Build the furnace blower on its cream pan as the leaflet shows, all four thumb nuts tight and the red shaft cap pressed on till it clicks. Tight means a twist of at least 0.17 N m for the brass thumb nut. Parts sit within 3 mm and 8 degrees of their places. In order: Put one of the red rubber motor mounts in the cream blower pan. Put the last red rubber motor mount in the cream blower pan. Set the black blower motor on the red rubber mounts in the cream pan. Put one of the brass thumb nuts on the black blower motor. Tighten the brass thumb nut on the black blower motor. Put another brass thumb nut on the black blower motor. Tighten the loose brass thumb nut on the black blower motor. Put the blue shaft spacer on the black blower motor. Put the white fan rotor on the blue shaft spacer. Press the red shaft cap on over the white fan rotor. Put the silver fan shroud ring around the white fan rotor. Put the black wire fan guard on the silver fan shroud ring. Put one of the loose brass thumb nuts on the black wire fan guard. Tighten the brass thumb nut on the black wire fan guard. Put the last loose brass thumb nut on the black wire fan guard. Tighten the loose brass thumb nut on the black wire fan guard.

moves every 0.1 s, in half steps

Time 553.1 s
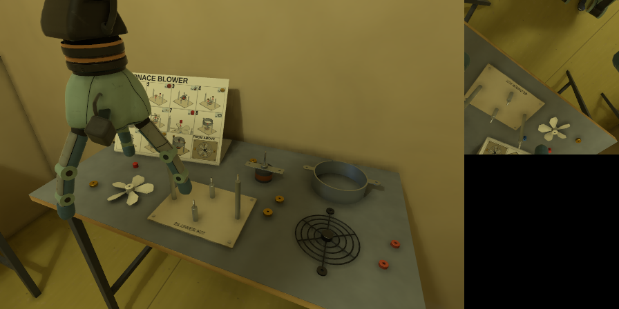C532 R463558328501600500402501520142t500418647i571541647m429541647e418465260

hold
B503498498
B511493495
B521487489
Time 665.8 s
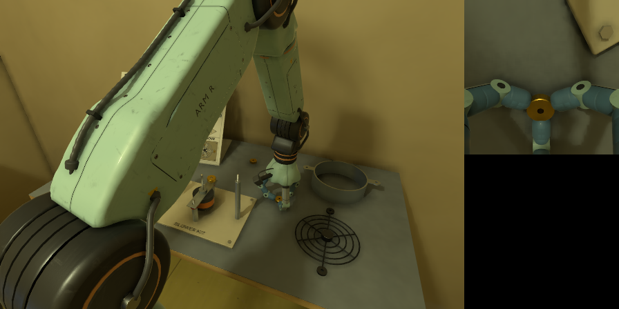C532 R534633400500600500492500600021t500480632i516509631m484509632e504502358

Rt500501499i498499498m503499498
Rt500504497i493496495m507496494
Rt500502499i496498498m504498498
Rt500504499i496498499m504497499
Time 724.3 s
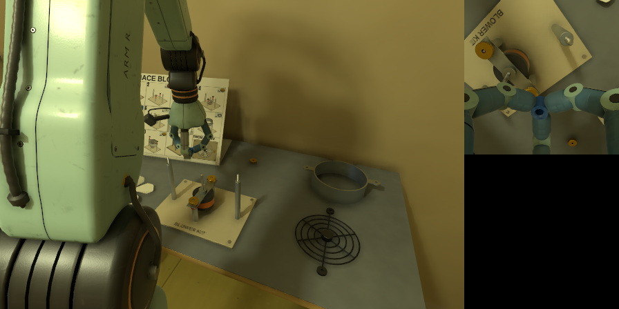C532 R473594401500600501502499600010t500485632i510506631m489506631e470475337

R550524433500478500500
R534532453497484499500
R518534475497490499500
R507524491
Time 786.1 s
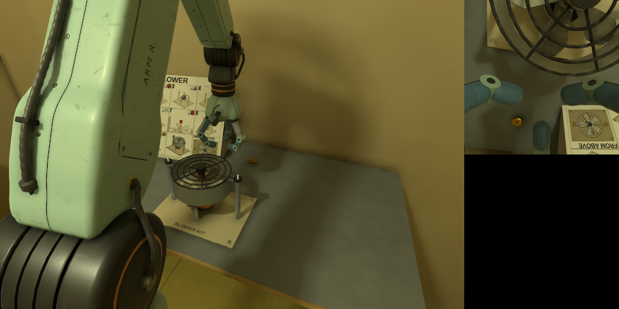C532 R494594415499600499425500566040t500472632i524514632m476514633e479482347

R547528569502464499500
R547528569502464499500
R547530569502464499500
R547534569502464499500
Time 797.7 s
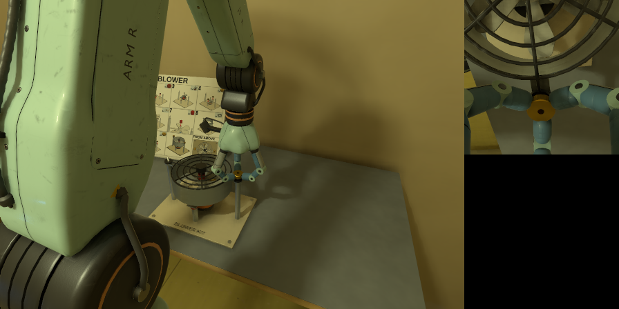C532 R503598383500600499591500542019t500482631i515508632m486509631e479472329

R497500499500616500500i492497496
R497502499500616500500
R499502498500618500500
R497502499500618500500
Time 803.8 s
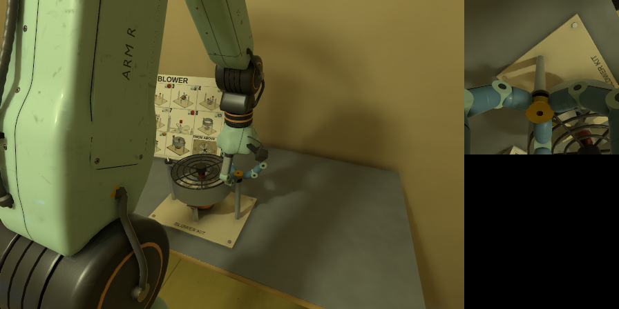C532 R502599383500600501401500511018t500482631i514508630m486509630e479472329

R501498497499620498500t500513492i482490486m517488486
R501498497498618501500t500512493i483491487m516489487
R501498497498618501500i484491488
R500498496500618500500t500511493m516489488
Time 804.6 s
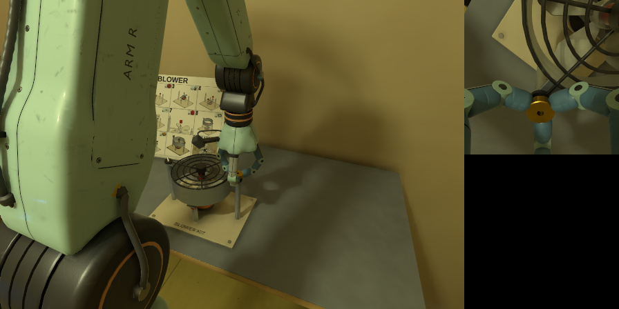C532 R503599383501600500533500595018t500482631i514509631m486509631e479472329

R498498496498618501500i485492489
R498498494498618501500
R498498494500620500500
R498498496499620498500
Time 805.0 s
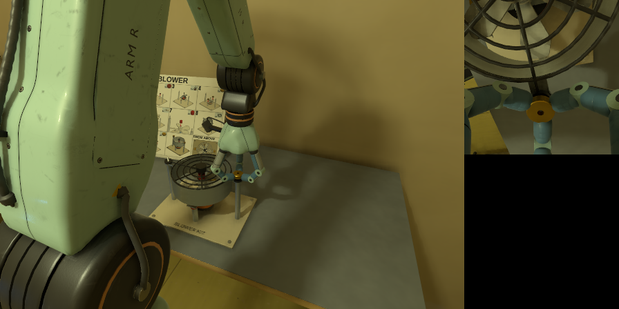C532 R503599383500600499594500534018t500482631i514509631m486509631e480472329

R497498497499620498500t500509494i486492489
R497498497500618500500m513490490
R497498497500618500500
R497498497499618498500
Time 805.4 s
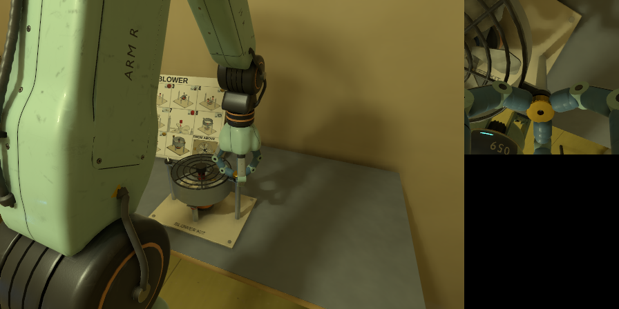C532 R503599382499600500585500447018t500482631i514509631m486509631e480472329

R497498497499618498500
R497498499500618500500
R497498499500614500500
R497498499499604498500
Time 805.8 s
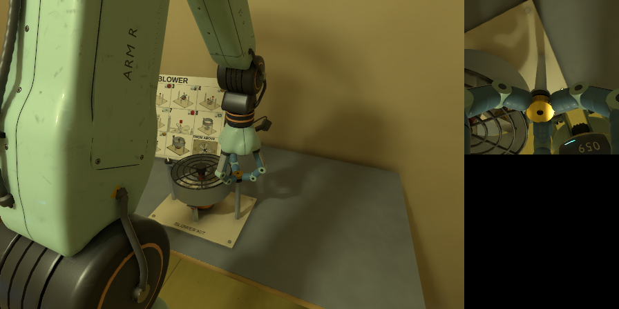C532 R503599382499600500513500401018t500481631i514509631m486509631e480472329

R497498499499580498500
R498498501500546500500
Rt500510493i485493489m514491489
hold
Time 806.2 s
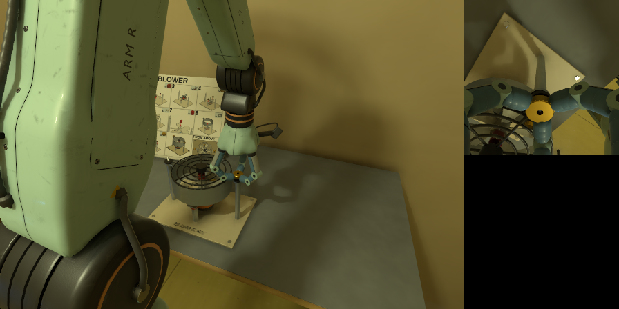C532 R503599382499600501474500403018t500481631i514509631m486509631e479472329

hold
Rt500505497i492496495m508495495
R498498501500494500500t500500501i500499500m500499500
R498498501500466500500t500498500i502501500m498501500
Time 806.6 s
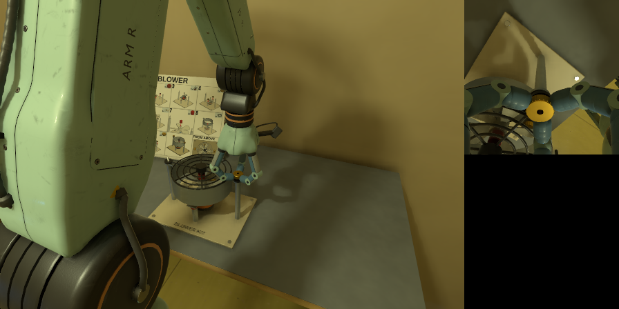C532 R503599382499600501479500402020t500480632i515509632m485509632e479472329

R500498500500434500500t500496500i503502500m497502500
R500500500500408500500t500494500i505503500m495503500
R500500500500392500500i506502500m494503500
R500500500501384502500t500498501i505502501m496502501
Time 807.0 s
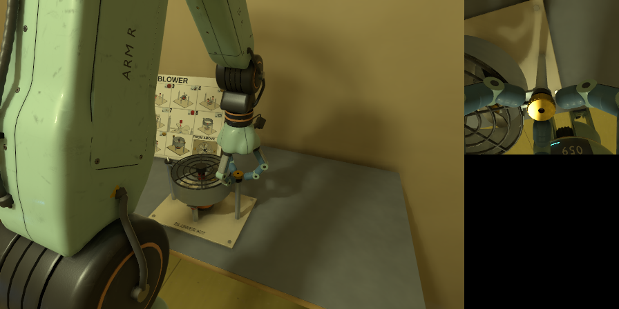C532 R502599382500600500550500413032t500474632i520512632m480512632e479472329

R500500500501382502500i502501501
R500500500503384501500
R500500500503384501500
R500500500500382500500
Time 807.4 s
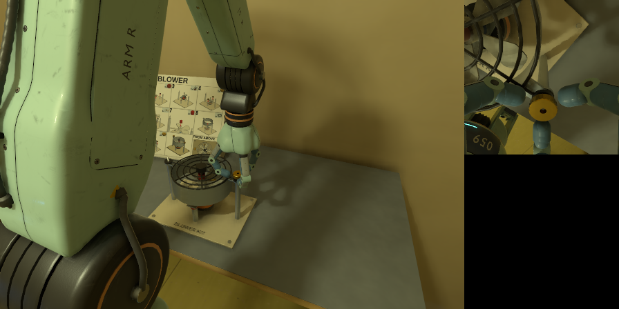C532 R502599382499600500599500484034t500475633i521513633m479513632e479472329

R500500500500384500500
R500500500500380500500
R500500500501380502500
R500500500501384502500
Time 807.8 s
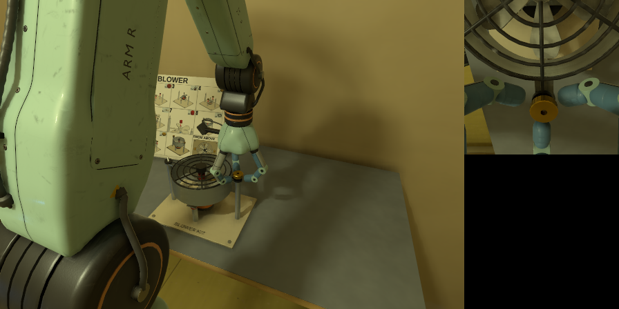C532 R502599382500600499574500567034t500475633i521513633m479513632e479472329

R500500500501382502500
R500500500500382500500
R500500500502382499500
R500500500503384501500
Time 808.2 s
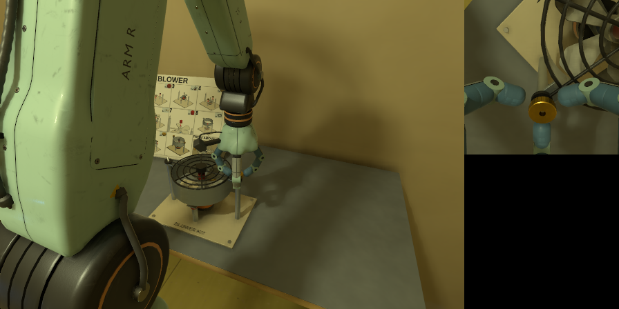C532 R502599382501600500494500600034t500475633i521513633m479513632e479472329

R500500500500382500500
R500500500500382500500
R500500500500382500500
R500500500500384500500
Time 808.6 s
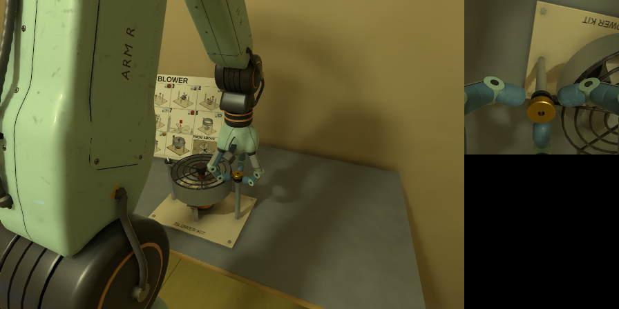C532 R503599382501600500419500558034t500475633i521513633m479513632e479472328

R500500500500380500500
R500500500501382502500
R500500500501382502500
R500500500500382500500
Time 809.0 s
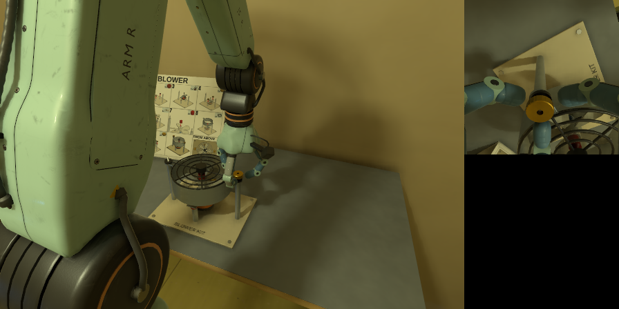C532 R502599382500600500404500472034t500475633i521513633m479513632e479472329

R500500500502384499500
R500500500502400499500
R500500500500418500500
R500500500500454500500
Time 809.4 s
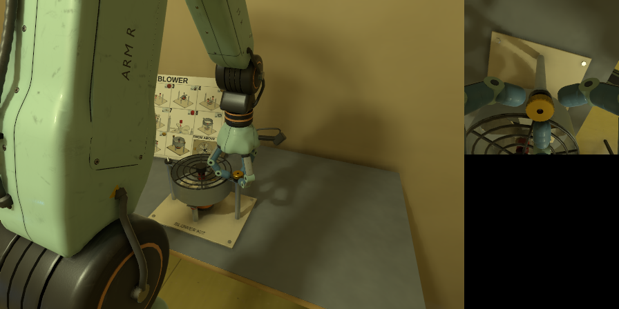C532 R502599382500600500443500418034t500475633i521513633m479513632e479472329

hold
hold
hold
Rt500506500i496497500m504497500
hold
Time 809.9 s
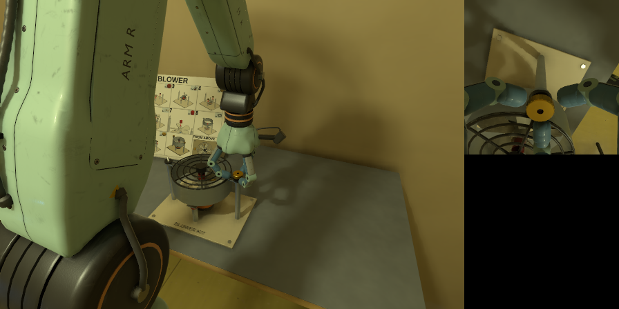C532 R502599382500600501445501417029t500478633i520512633m480511633e479472329

Rt500505500i496497500m504497500
R499500498500506500500t500501500i496497500m504498500
R499500498500534500500t500498500i496497500m504498500
R500500500500564500500t500504497i494496496m506497496
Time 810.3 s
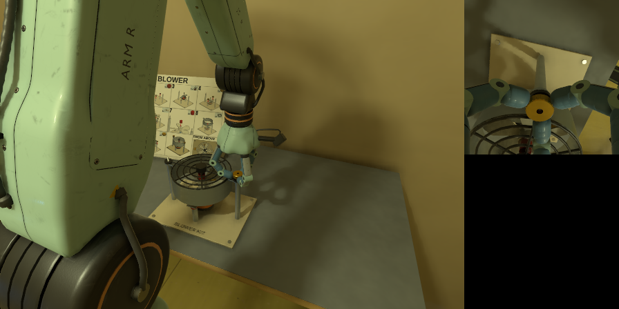C532 R502599382500600501431501428022t500479633i516508633m485509633e479472328

R500500500500592500500t500512492i486492488m515491488
R500500500498610501500t500518487i479489480m521487480
R500498500498618501500t500516490i481490484m519487483
R500498500499616498500t500514491i482491486m518488485
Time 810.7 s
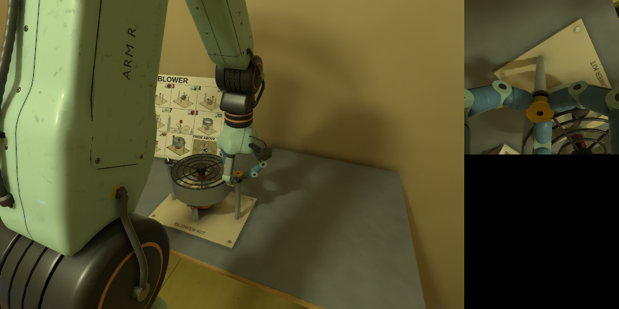C532 R502599382500600500400500501018t500482631i514507630m486509631e479472329

R499496498499618498500t500513492i483491487m517488486
R501496497500618500500i484492488m516488486
R501498497500618500500t500512493i485492489m516488487
R501498497500618500500t500511493m515489487
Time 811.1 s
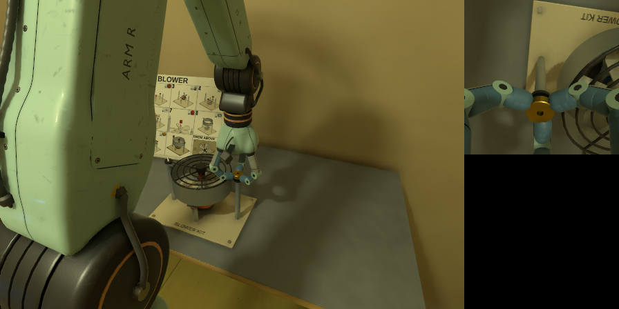C532 R502599383501600500438500579018t500482631i514508631m486509631e479472329

R501498497498618501500i486492489m515489488
R500498496498618501500t500510494i486492490m514489489
R500498496500618500500i487493490
R500498496500618500500m513489489
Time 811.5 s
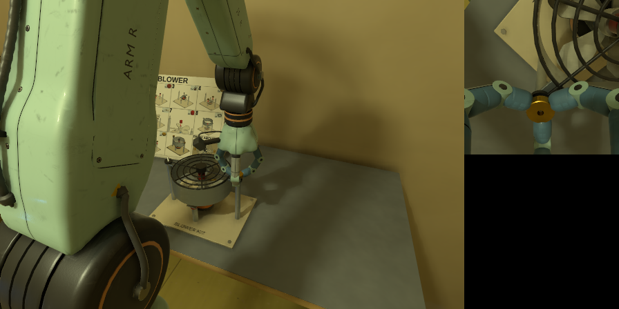C532 R503599383501600500522500597018t500482631i514508631m486509631e479472329

R500498496500618500500t500509494i487493491
R498498496500618500500
R498498496500618500500
R498498496500620500500
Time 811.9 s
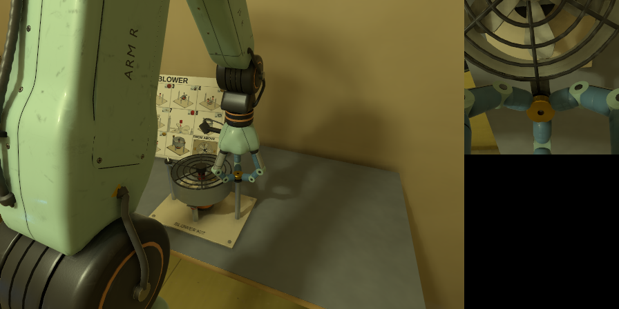C532 R503599383500600500590500543018t500482631i514508631m486509631e479472329

R498498496500616500500
R498498496500616500500
R497498497497618499500
R497498497497618499500
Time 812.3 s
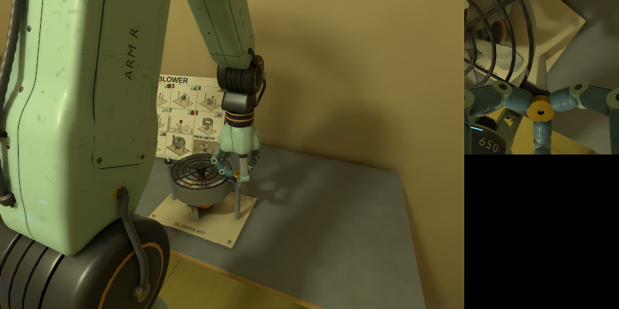C532 R503599383500600499590500457018t500482631i514508631m486509631e480472329

R497498497500618500500
R497498497500618500500
R497498499499620498500
R497498499499614498500
